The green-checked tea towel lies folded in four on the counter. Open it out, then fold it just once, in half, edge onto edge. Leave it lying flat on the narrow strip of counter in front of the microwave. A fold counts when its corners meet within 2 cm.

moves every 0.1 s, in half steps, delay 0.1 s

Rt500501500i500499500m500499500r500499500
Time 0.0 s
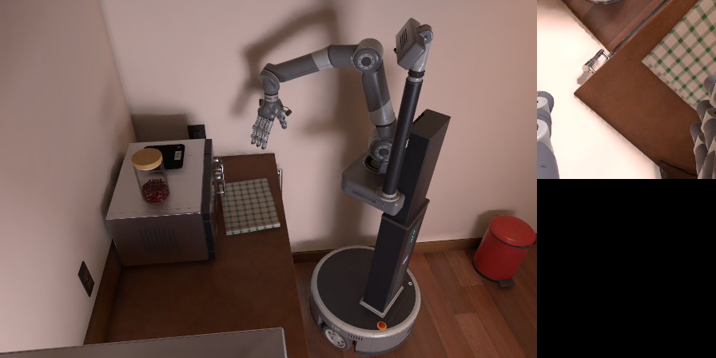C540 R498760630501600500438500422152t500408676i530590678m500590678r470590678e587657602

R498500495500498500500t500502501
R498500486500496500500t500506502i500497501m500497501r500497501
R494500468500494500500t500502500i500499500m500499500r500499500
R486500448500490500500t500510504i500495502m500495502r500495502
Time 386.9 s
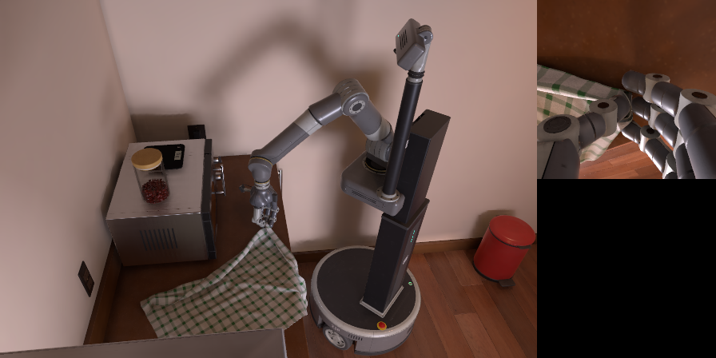C540 R489804538500599486548512587000t500491674i530504676m500515679r470505676e566675558

hold
hold
hold
R503500504500504500500
R503502508499510497500
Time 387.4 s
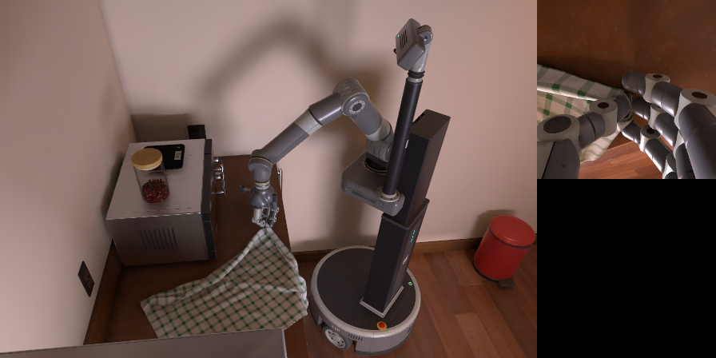C540 R489804538500599486548512587000t500491674i530504676m500515679r470505676e566675558

R503502515499514497500
R503504524497518496500
R506504528496524495500
R507504531496526495500
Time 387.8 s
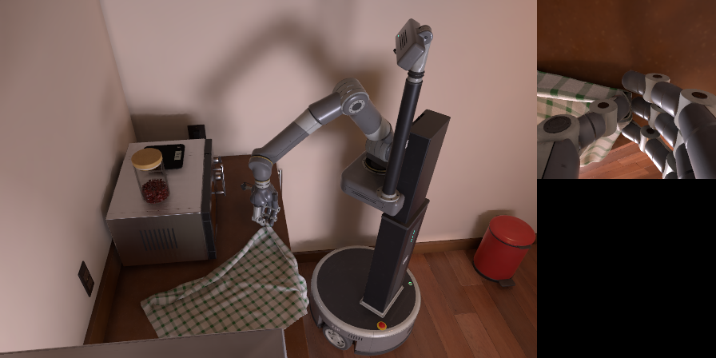C540 R490805541500599485557512582000t500491674i530504676m500515679r470505676e566675559

R507504531496526495500
R506504528497526494500
R506504528498524495500
R505504525497520496500
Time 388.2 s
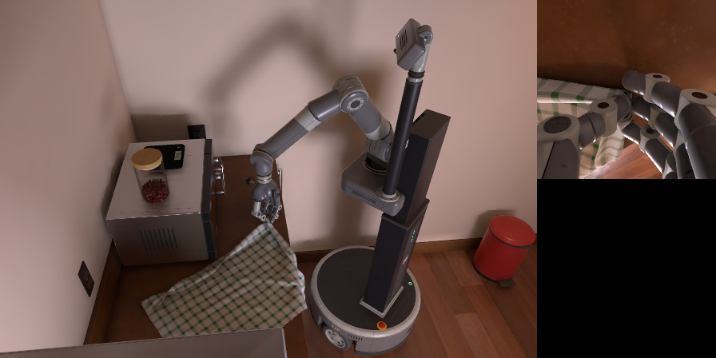C540 R492806547501598482572512568000t500491674i530504676m500515679r470505676e566674562

R504502518497516496500
R503502513499510497500
hold
hold
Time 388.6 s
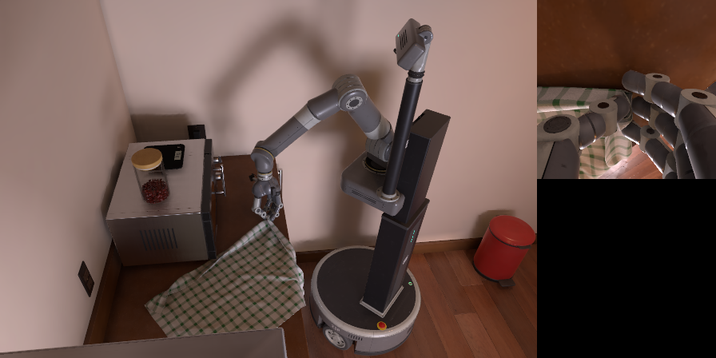C540 R493806551501598480580511559000t500491674i530504676m500515679r470505676e565673563

hold
hold
hold
R503504504
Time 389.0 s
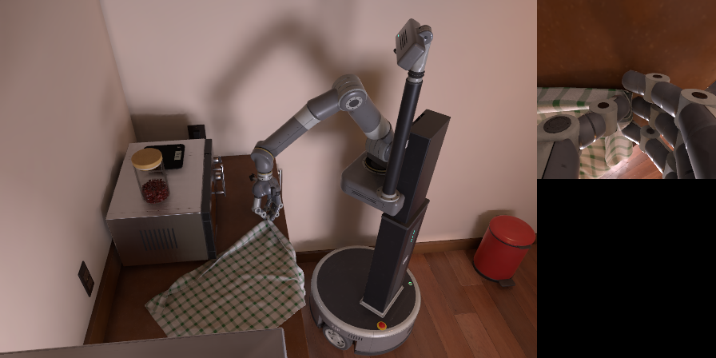C540 R493806551501598480581511558000t500491674i530504676m500515679r470505676e565674563

R503510506502500501500
R502516510
R501520512504500500500
R502520510
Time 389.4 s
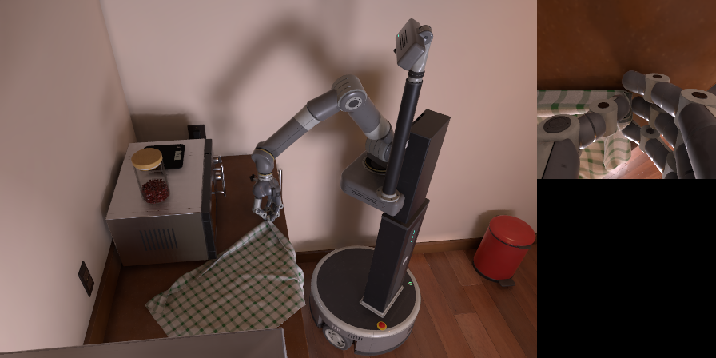C540 R493808552501598481580511558000t500491674i530504676m500515679r470505676e565674563

R503516508502500501500
R503506508t500504498i500503500m500492497r500502500
R502500505t500498500i500507501m500496498r500505501
R500498504t500485501i500517502m500507499r500516502
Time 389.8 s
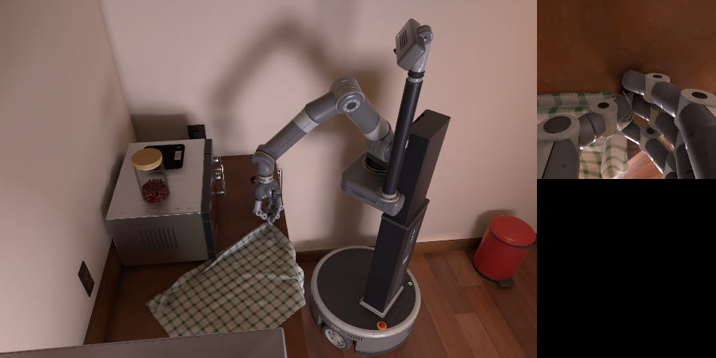C540 R493812554501599483581510559000t500491674i530504676m500515679r470505676e563675562

R500500504t500492501i500508502m500500499r500508502
Rt500485501i500512501m500509499r500512501
R501500503t500484500i500514500m500514500r500514500
Rt500486500
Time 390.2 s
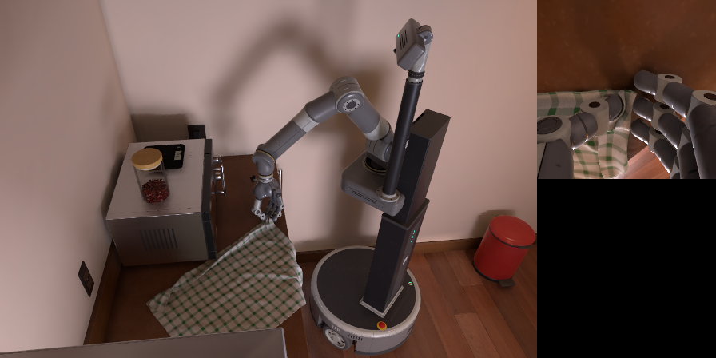C540 R493812555500599483580510559013t500481675i530517678m500517678r470517678e563675562

Rt500491500
Rm500503500
R500498500
R503486499502496501500
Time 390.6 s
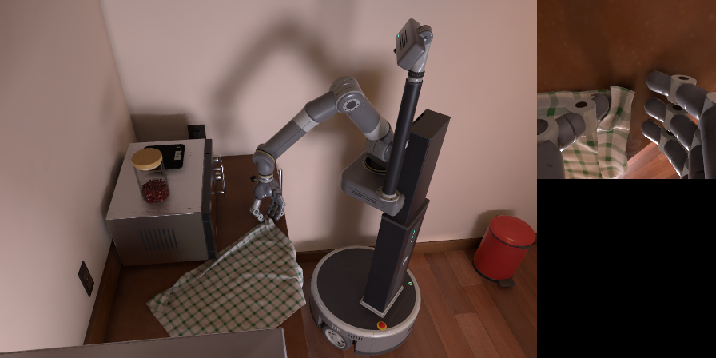C540 R493812555500599483580510559039t500468676i530530678m500530678r470530678e563675562

R505472498504490502500
R507452499505484503500
R506438501507480504500
R507430499507478504500
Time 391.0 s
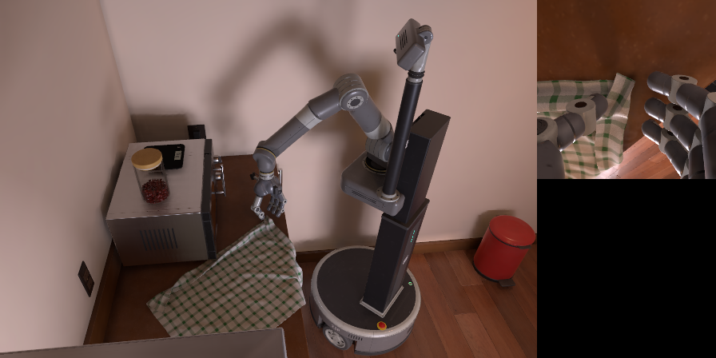C540 R494806555500599485576509564040t500467676i530530678m500530678r470530678e568672563

R508432497508478502500
R507446499508482502500
R504464500506488501500
R500482500503494499500
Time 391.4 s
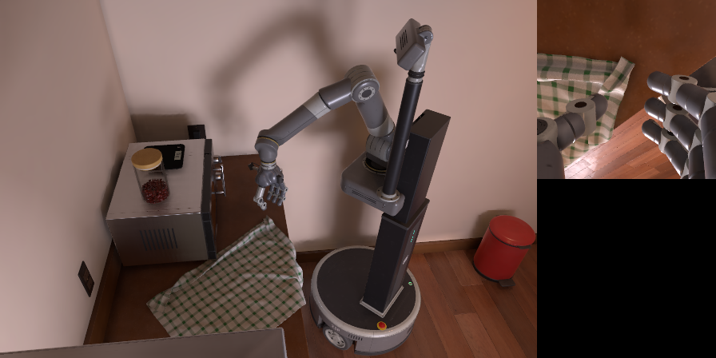C540 R495791555499600491565508576040t500467676i530530678m500530678r470530678e576666566

hold
hold
R502500501
Rt500499500i500501500m500501500r500501500
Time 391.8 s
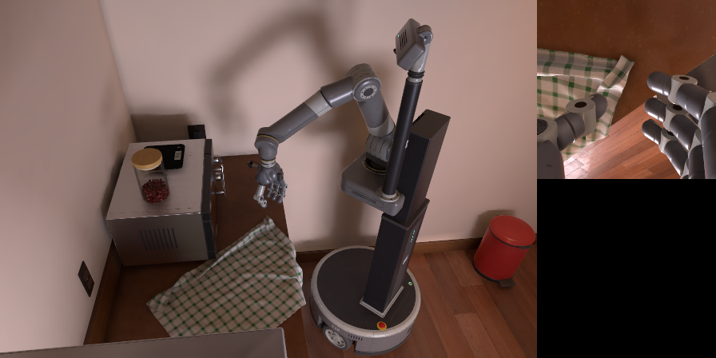C540 R495789555500600492563507578040t500467676i530530678m500530678r470530678e577666567

R501500498500496500500
R501500498500494500500i500502500m500502500r500502500
R501500498500494500500t500499500m500501500
R501500498499490502500t500498500i500502500m500501500r500502500
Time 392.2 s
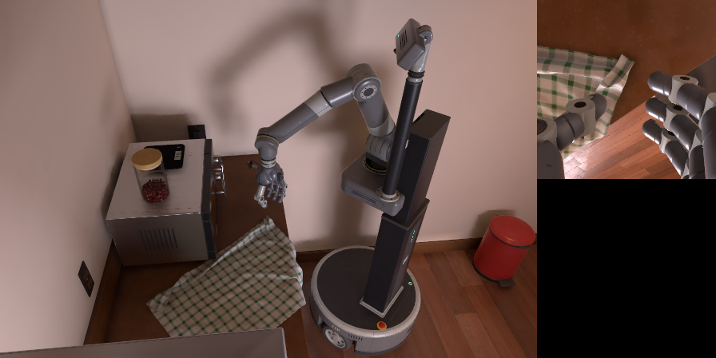C540 R495789555500600492561506579041t500467676i530531678m500531678r470531678e577666567

R502502496499486502500m500501500
R503502495500484500500t500498500m500502500
R503502495502482501500i500501500r500501500
R503500495502480501500i500501500r500501500
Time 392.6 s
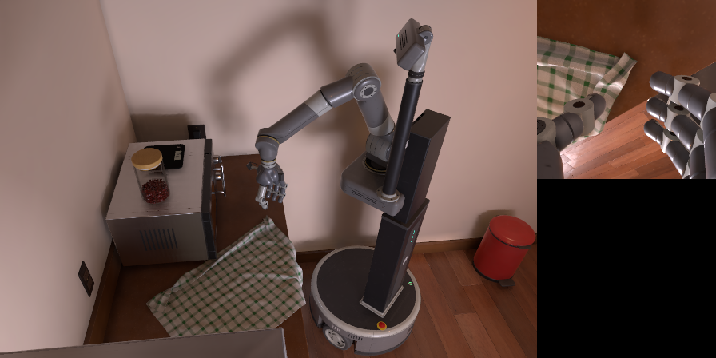C540 R496789554500600492553507585044t500465676i530533678m500533678r470533678e577666567

R506500492502476501500t500499500m500501500
R506500492502474501500t500498500i500502500m500501500r500502500
R505500491502472501500m500501500
R503500490500472500500m500502500
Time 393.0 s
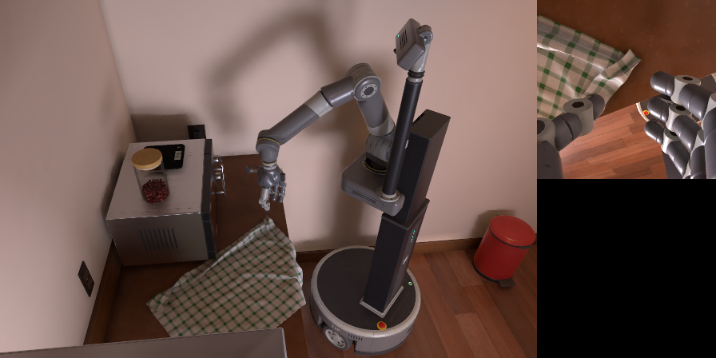C540 R496790553501600493537506593046t500464676i530534678m500534678r470534678e577666567

R503500490500470500500r500501500
R505500491501468503500t500499500i500501500r500501500
R506500488501466503500m500501500r500501500
R506502488502466501500t500498500i500502500m500501500r500502500
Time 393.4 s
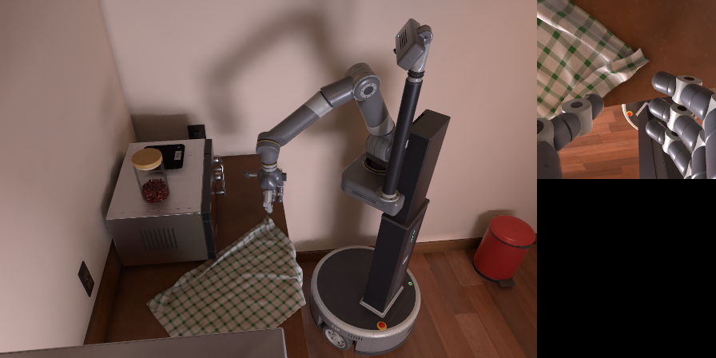C540 R496790550501600494514506599049t500463676i530535678m500536678r470535678e577665568

R505502487502466501500m500501500
R504500488500464500500t500498500i500502500m500502500r500502500
R506498489500464500500
R506500489503464499500t500498500i500502500m500502500e499502493
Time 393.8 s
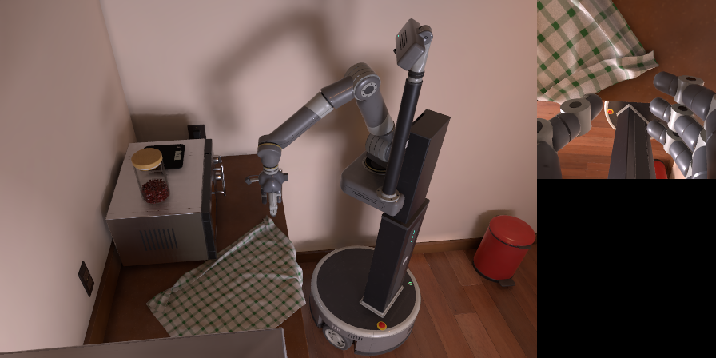C540 R497790547502600495487505599052t500461676i530537678m500537678r470537678e576666568

R505500487503464499500r500501500
R503500486500466500500t500498500r500502500
R503502490500466500500i500501500m500501500
R505502491501464498500t500498500i500502500m500502500
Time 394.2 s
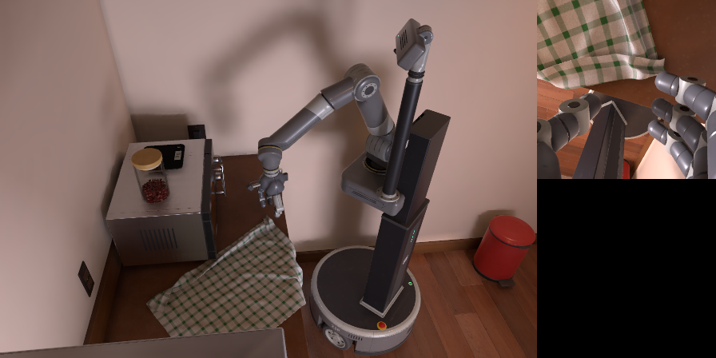C540 R498790544503600497463504593055t500460676i530538678m500538678r470538678e576666568

R505502487501466498500r500501500
R504500488500468500500t500498500m500502500r500502500
R505498491500468500500
R504500493501470498500t500498500i500502500m500502500r500502500
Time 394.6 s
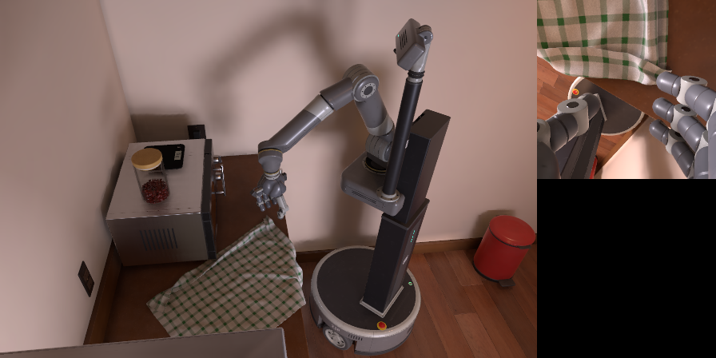C540 R498790541504600499437503578058t500458676i530540678m500540678r470540678e575666568

R503502490501470498500
R504502488499470497500t500498500i500502500m500502500r500502500
R505502491499470497500
R504502493501468498500t500498500i500502500m500502500r500502500
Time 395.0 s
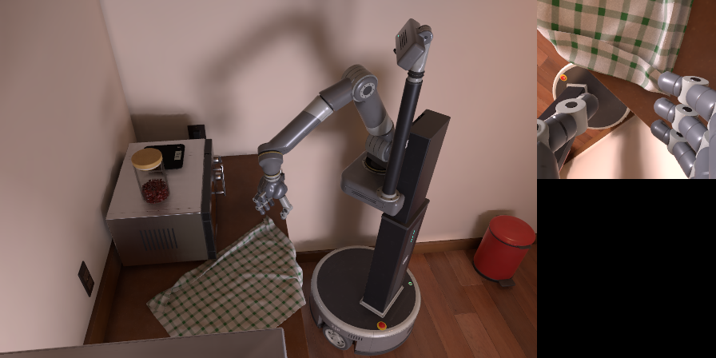C540 R499791539506600500421504561061t500457676i530541678m500541678r470541678e574667568

R504504488499466497500
R502504488499466497500t500498500i500502500m500502500r500502500
R502504488499464497500t500498500
R504506488499464497500t500497500i500502500m500502500r500502500
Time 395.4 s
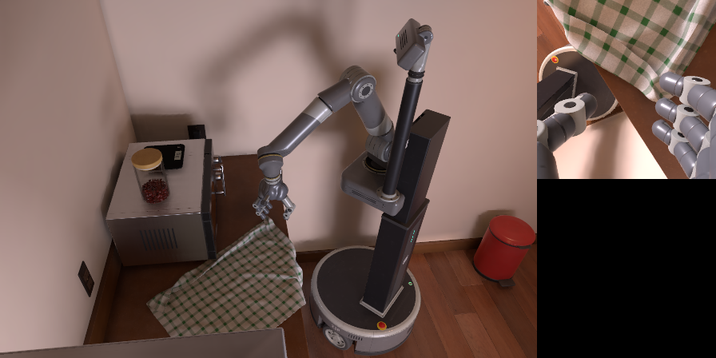C540 R500791536507600502408506538064t500455676i530543678m500543678r470543678e572668568

R505508487499464497500
R504508488499464497500i500502500m500502500r500502500
R504508488500466496500t500498500
R503510490500466496500t500498500i500503500m500502500r500502500
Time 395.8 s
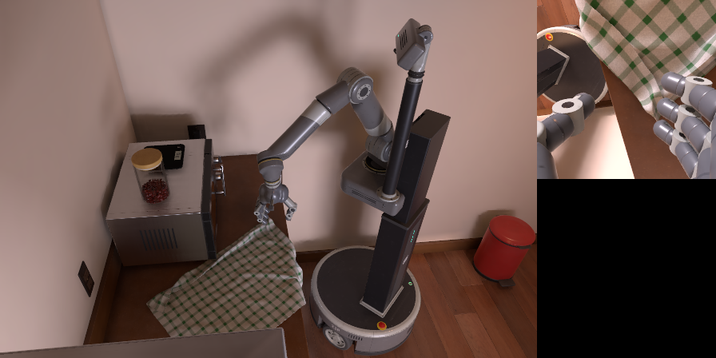C540 R500793533509600503401508514068t500453676i530544678m500544678r470544678e570669567

R506510489499466497500m500502500
R505510491499468497500t500498500m500503500r500502500e496506491
R505510491497470496500m500502500
R505510491497470496500t500497500i500502500m500502500r500503500
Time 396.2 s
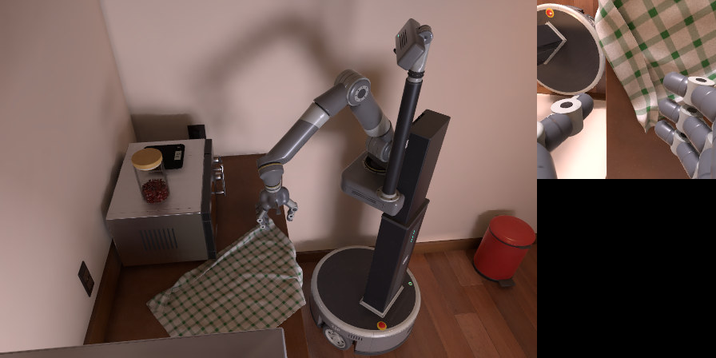C540 R502795530510599506402511485072t500452676i530547678m500547678r470546678e568670566

R502510492499472497500
R502512492499474497500i500502500m500502500
R502512492499476497500
R502512496499478497500t500498500i500502500m500502500r500502500
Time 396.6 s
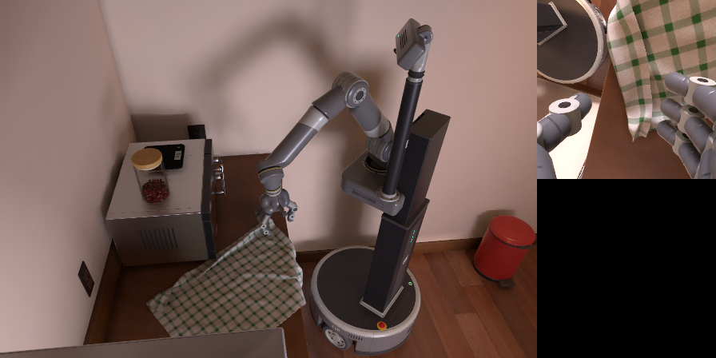C540 R503798528512599507408513464075t500449676i530548678m500548678r470549678e566672565

R501512498499482497500
R500514500498484499500
R499518502498486499500m500501500
R499522502498488499500
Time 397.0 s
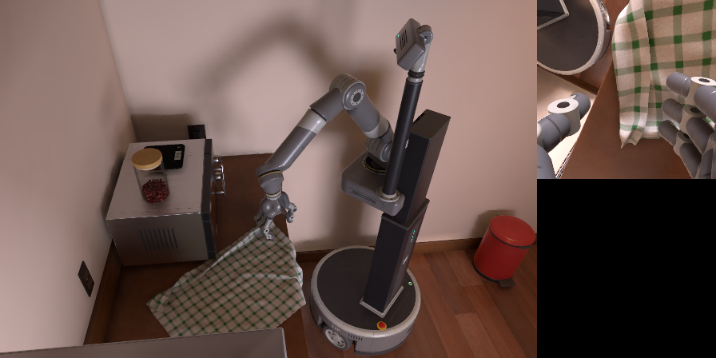C540 R503800527512599508414515451078t500448675i530550678m500550678r470550678e564673565

R497526501498490499500
R496530503498490499500
R497526505498492499500
R497518505
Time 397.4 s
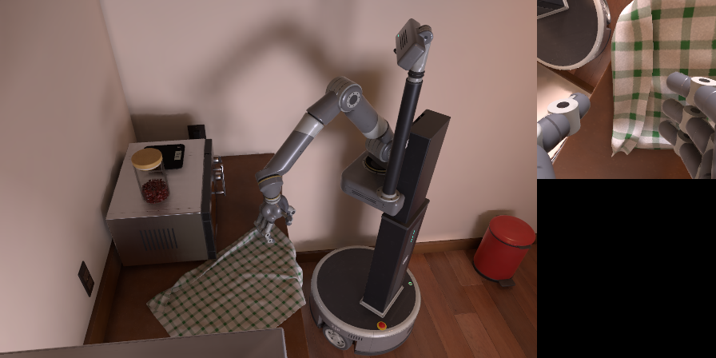C540 R503806527512599508419515444079t500448675i530550678m500550678r470550678e561676565

R501508503500498500500
R502504501
R500500500
hold
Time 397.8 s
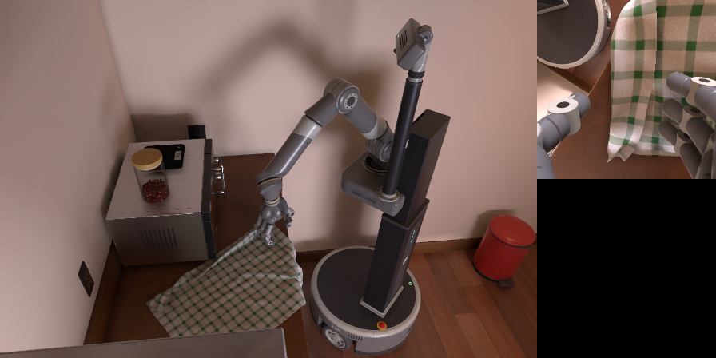C540 R502809528513599508421515441079t500448675i530550678m500550678r470550678e559677564

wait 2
R500502500
R502508501
R502510501
R502508501
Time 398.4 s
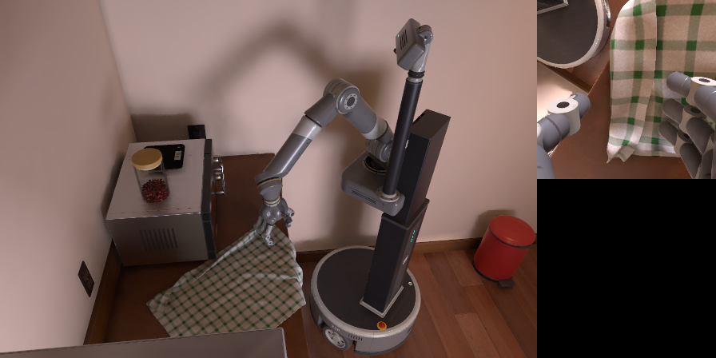C540 R502809528513599508421515441079t500448675i530550678m500550678r470550678e559677564

R500504500
R500504500
hold
R500504500
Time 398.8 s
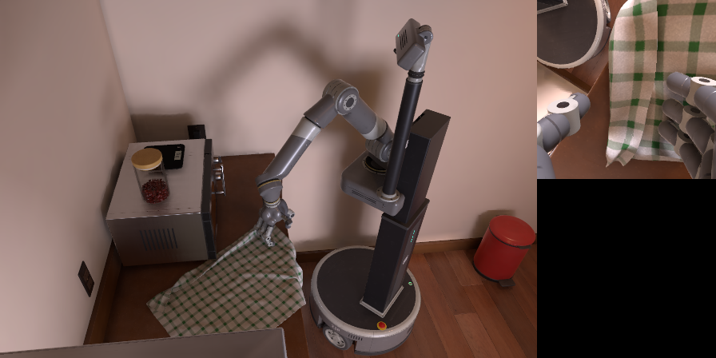C540 R502811528513599508421515441079t500448675i530550678m500550678r470550678e558678564

R500504500
R500506500
R502506501
R500500500
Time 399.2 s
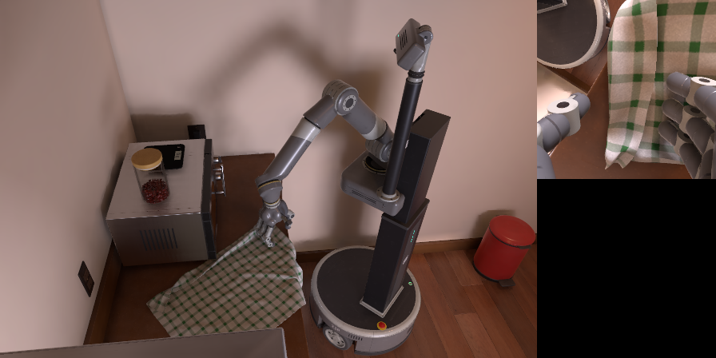C540 R502812528512599508421515441079t500448675i530550678m500550678r470550678e558678564

R500498500i500501501r500501501
hold
R502500501
hold
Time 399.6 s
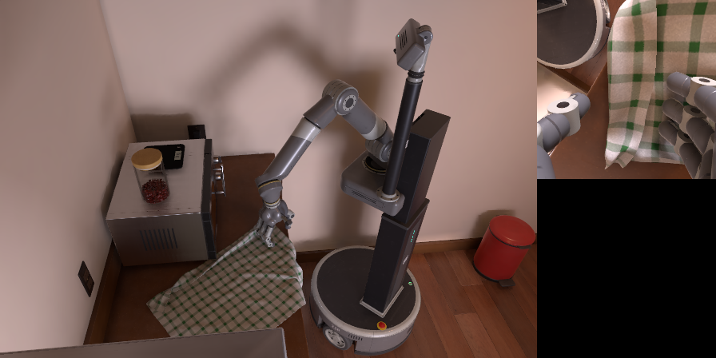C540 R502812528512599508421515441079t500448675i530550678m500550678r470551678e558678564

hold
R502500501
R502498501r500500499
R504498502
R506498505
R512498511
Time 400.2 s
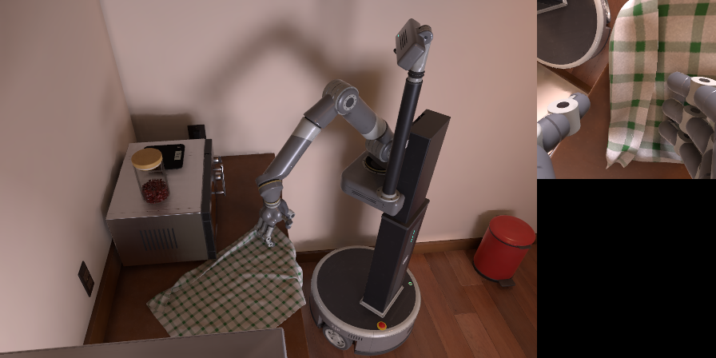C540 R503812528513599508421515441079t500448675i530551678m500550678r470551678e559678564

R519500515
R523500516
R525500517
R523498516
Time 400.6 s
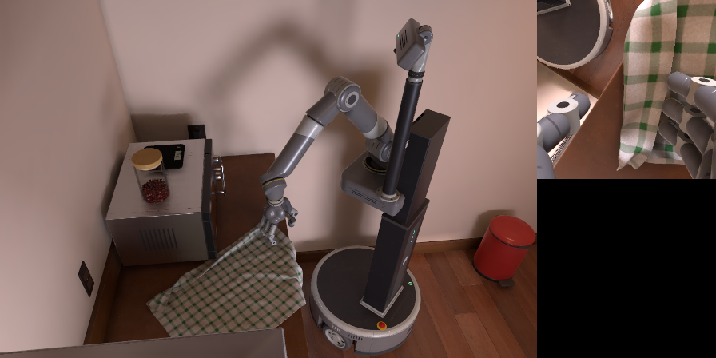C540 R507812531513599508421515441079t500448675i530551678m500550678r470551678e561675566

R523498516
R521500515
R519500515
R513500509
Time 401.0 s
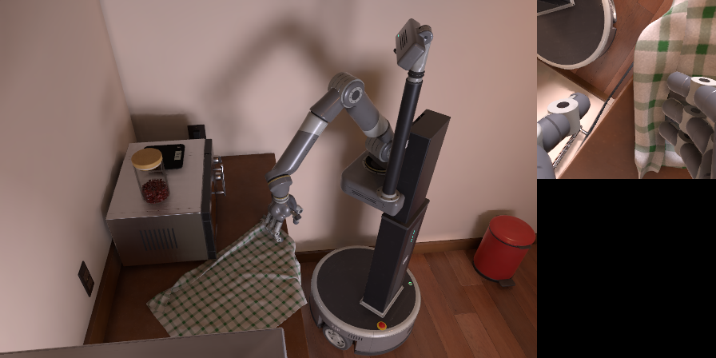C540 R512812534512599508421515441079t500448675i530551678m500550678r470551678e564673568

R508498506
hold
hold
hold
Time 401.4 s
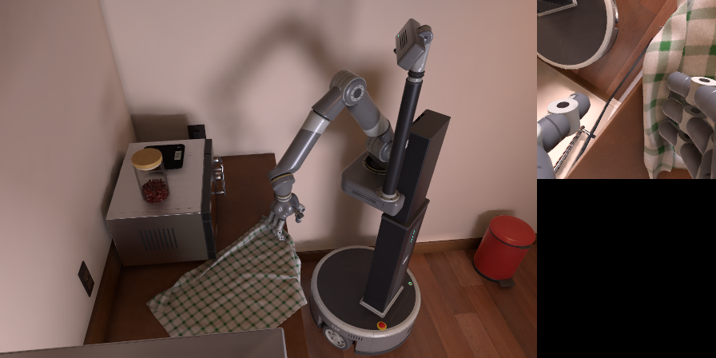C540 R514811536512599508421515441079t500448675i530551678m500550678r470551678e565671569

hold
hold
hold
hold
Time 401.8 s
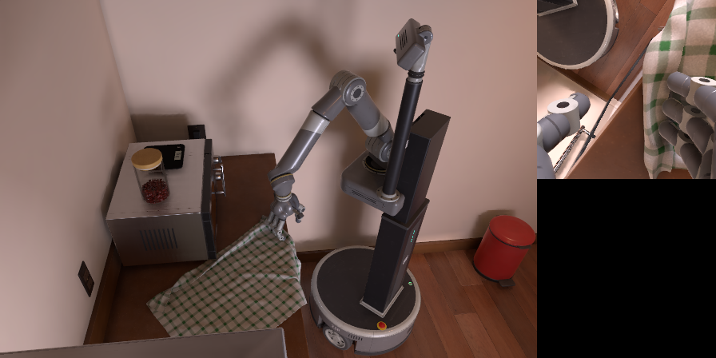C540 R514811536513599508421515441079t500448675i530551678m500550678r470551678e565672569

hold
hold
hold
R504500502
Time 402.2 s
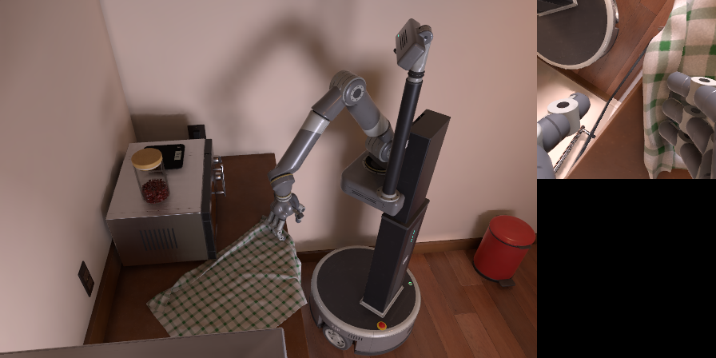C540 R514811536513599508421515441079t500448675i530551678m500550678r470551678e565672569

R506500505
R512500508
R517502511
R521500515
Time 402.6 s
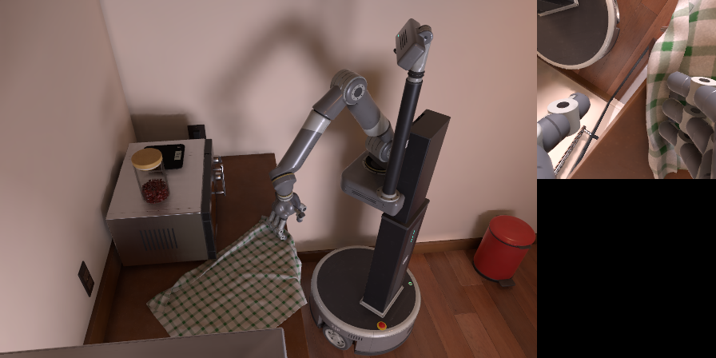C540 R515812537513599508421515441079t500448675i530551678m500550678r470551678e566671569

R527500518
R528500519
R528500519
R527500518
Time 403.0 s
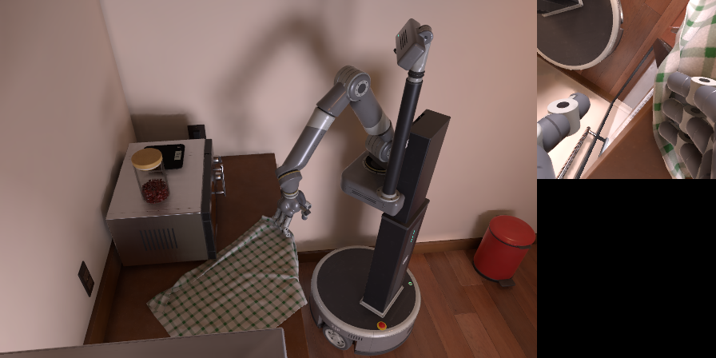C540 R521812541512599508421515441079t500448675i530551678m500550678r470551678e569668571

R525500517
R521498515
R517498515
R512500511
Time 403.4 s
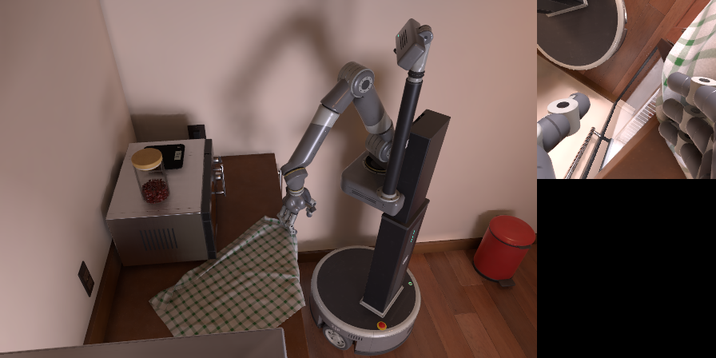C540 R526811545512599508421514441079t500448676i530551678m500550678r470551677e572666573

R509500505
hold
hold
hold
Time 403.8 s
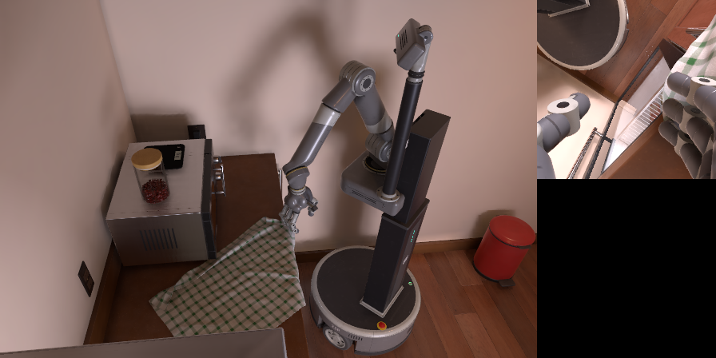C540 R528811546512599508421515441079t500448675i530551678m500550678r470551677e573665574

hold
hold
hold
hold
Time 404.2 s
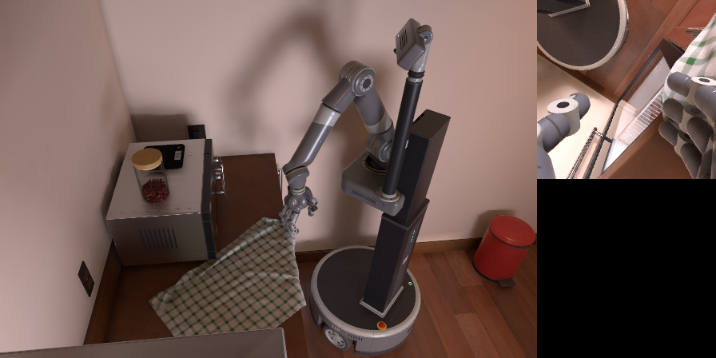C540 R528811546513599508421515441079t500448675i530551678m500550678r470551677e573665574

R499492502
R499482502499498502500
R498470504499494502500
R499464506500492500500
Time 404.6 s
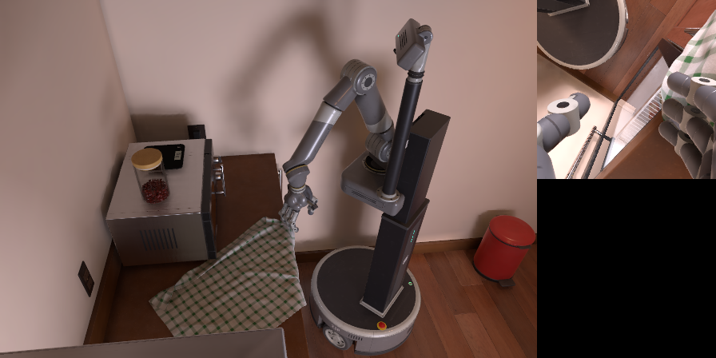C540 R527810546512599508421514440079t500448675i530551678m500550678r470551677e575664575

R495462506500492500500
R490464506500490500500
R482468509501486498500
R475474514501484498500
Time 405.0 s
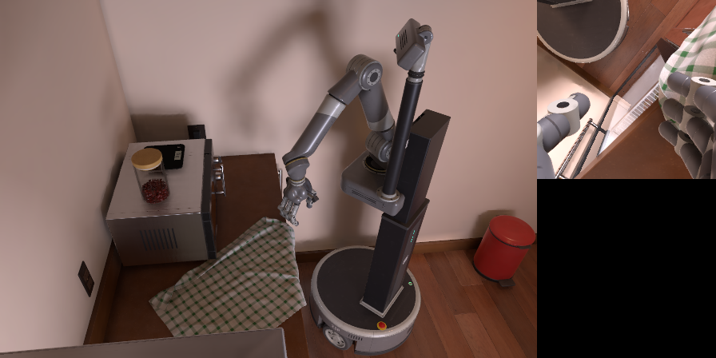C540 R526801547511599508426514434079t500448675i530551678m500550678r470551677e580662578

R463476519500482500500
R452474523500478500500
R446474526500476500500
R443476527500478500500
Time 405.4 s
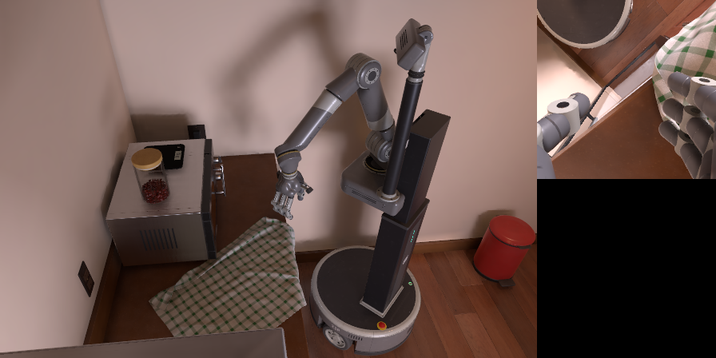C540 R517795552510599510438514423079t500448675i530551678m500550678r470551677e579661580

R444480525500480500500
R449484521502480501500
R462488516502486501500
R477492510500492500500
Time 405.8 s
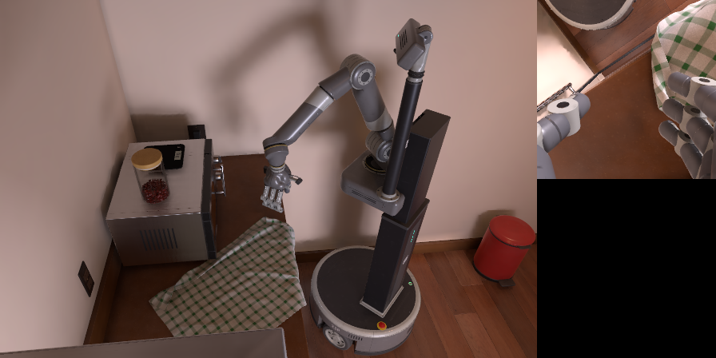C540 R506791557508599511450514414079t500448675i530551678m500550678r470551677e575663582

R490496506500496500500
hold
hold
hold
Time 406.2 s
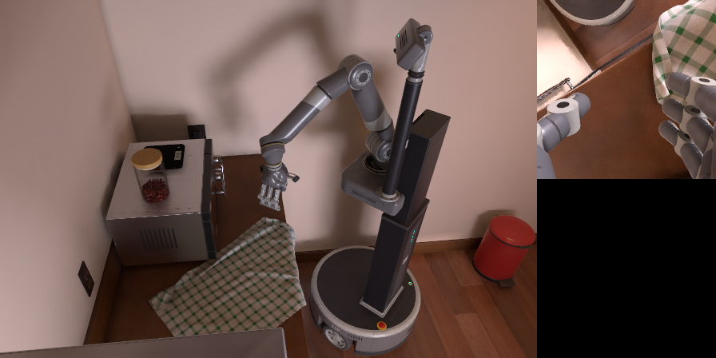C540 R504790558508599511453514413079t500448675i530551678m500550678r470551677e573664583

R500506496502494501500
R497512487502486501500
R496522478502480501500
R494530472499474502500e485510481
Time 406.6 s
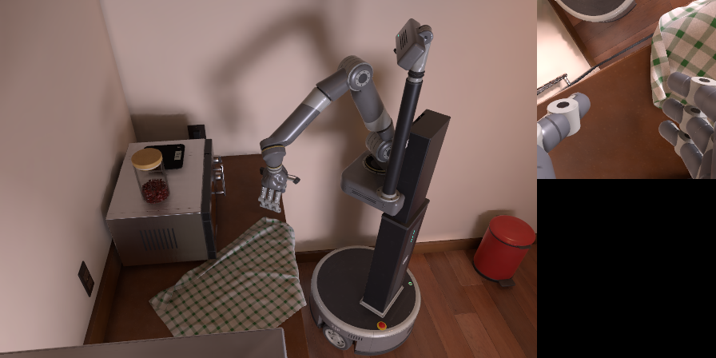C540 R503792556507599513459515410079t500448675i530551678m500550678r470551677e572664582

R491536470499472502500
R490538468500472500500
R493536474500476500500
R497530485499482502500
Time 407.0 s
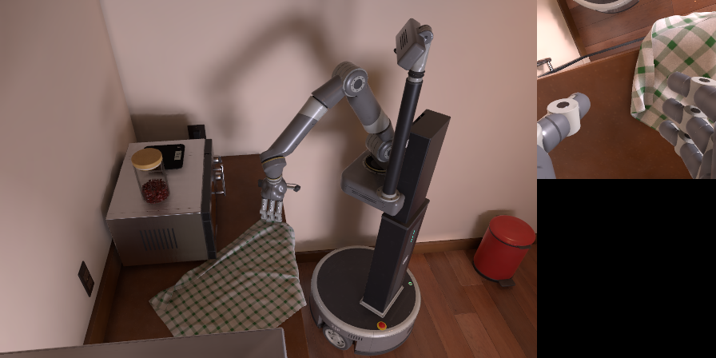C540 R502800549504599514479515403079t500448675i530551678m500550678r470551677e567668577

R501526494499490502500
R501524498
R498526499500498500500
R499526502500496500500
